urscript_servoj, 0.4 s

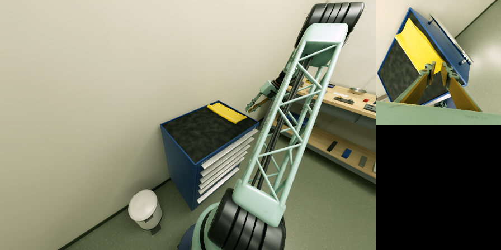R joints 70 49 78 29 65 -37, 465 -769 307, 37 29 -88, -66 -59 -47, 22. Torso joints 178. Base. Camera 48 160 877, 62 -45 -64, -58 -81 0
servoj([1.2270, 0.8596, 1.3654, 0.5114, 1.1427, -0.6491])
rq_move(224)
set_torso([0.178])
set_base([0.000, 0.000, 0.0000])

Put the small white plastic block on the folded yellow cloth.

servoj([1.1660, 0.7304, 1.5295, 0.3824, 0.8590, -0.4169])
